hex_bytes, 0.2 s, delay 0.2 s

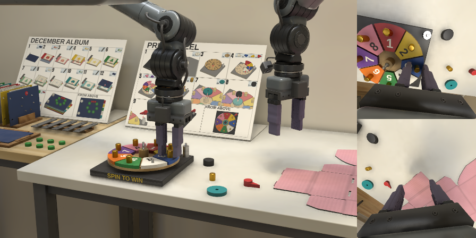R 252 309 1140, 0 100 0, 81 0 58, 66. L -23 363 1135, 0 100 0, 91 0 -41, 29. Base. Camera 421, 0 24 97, 100 1 0

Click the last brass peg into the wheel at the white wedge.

88C66588D7FF802738B1882377D747800800800B22800800800
